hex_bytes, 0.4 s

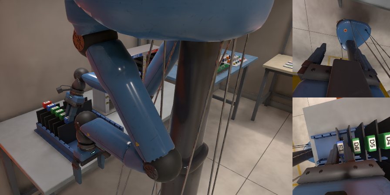R -353 648 1009, -27 91 -31, -75 0 66, 20. L -178 667 668, 0 100 0, 65 0 76, 94. Base. Camera 792, 2 45 89, 100 -5 0

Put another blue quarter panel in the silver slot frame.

9078065BB800800800FFF800800800800800800000800800800
